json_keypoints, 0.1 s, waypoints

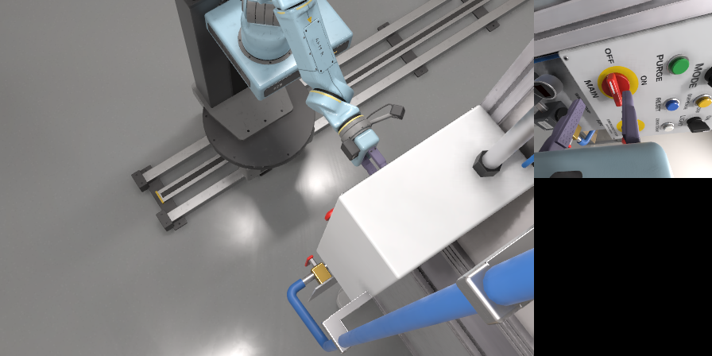R 617 -85 1207, 100 0 0, 0 1 100, 57. Camera 798 -488 2297, -26 17 -95, 55 84 0
{"arm": {"points": [496.7, -85.3, 1206.7, 616.6, -85.2, 1168.3, 616.7, -84.4, 1245.0]}}

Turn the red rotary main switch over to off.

{"arm": {"points": [457.7, -85.5, 1209.4, 577.8, -87.3, 1163.8, 577.6, -83.4, 1255.6]}}
